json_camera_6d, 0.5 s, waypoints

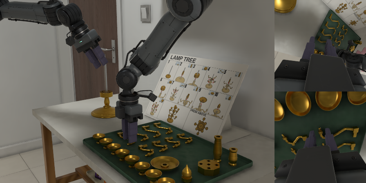R -25 156 1071, 2 97 25, -55 -20 81, 27. L -140 -109 1193, 51 82 27, 74 -24 -63, 29. Base. Camera 450, -2 -97 -25
{"right": {"position": [-0.025, 0.156, 1.071], "rotation": [-0.835, 0.152, -0.529, -0.550, -0.196, 0.812], "gripper": 0.027}, "left": {"position": [-0.140, -0.109, 1.193], "rotation": [0.451, -0.523, 0.724, 0.735, -0.243, -0.633], "gripper": 0.029}, "base": [0.000, 0.000, 0.000]}

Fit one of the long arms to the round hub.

{"right": {"position": [-0.025, 0.171, 1.074], "rotation": [-0.835, 0.154, -0.528, -0.550, -0.197, 0.812], "gripper": 0.027}, "left": {"position": [-0.140, -0.109, 1.193], "rotation": [0.451, -0.523, 0.724, 0.735, -0.243, -0.633], "gripper": 0.029}, "base": [0.000, 0.000, 0.000]}
